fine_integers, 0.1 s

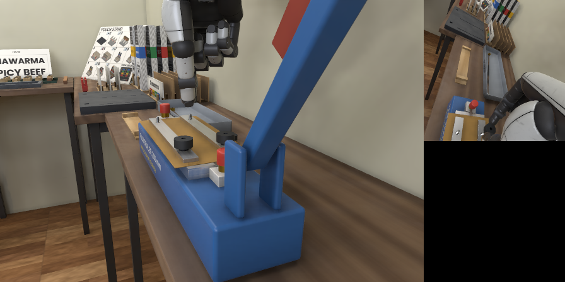R 574 -27 124, -1 0 -100, 43 90 0, 5, tips 22 48 176, 22 86 178, 10 64 90, -15 61 79, -31 59 72. Base. Camera 411 -507 205, 37 88 -31, 92 -39 0
57436,-2682,12425,-6893,-30604,64,541,2191,4808,17607,2200,8595,17798,965,6361,8958,-1467,6126,7941,-3111,5946,7208,0,0,0

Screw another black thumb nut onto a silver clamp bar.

57496,-2768,11852,-6896,-30608,62,0,2249,5686,17380,2334,7596,17516,957,6361,8944,-1504,6177,7902,-3041,5937,7206,1,-5,-2
